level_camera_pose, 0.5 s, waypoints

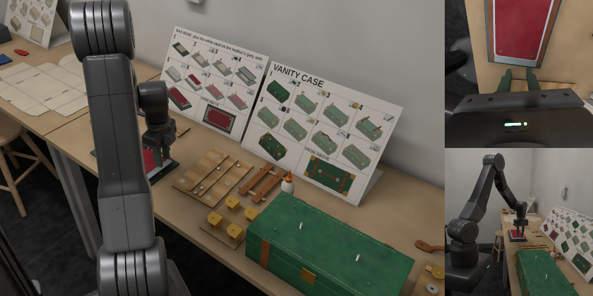R -180 768 878, 0 100 0, 43 0 90, 30. Base. Camera 834, 0 64 77, 100 0 0
R455692470500600500543500590030 B500500500

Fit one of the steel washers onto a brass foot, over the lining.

R469697460500600500531500595021
